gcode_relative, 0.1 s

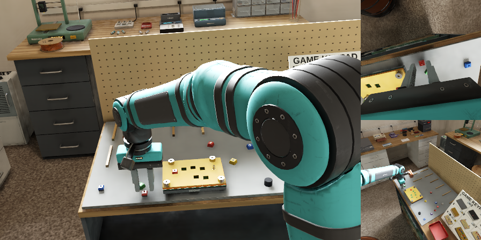R 738 82 782, 0 0 -100, 40 91 0, 27. Base. Camera -30 287 1412, 81 -34 -49, -42 -91 -6

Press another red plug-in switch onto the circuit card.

G91 G1 X0.5 Y-1.1 Z-0.3
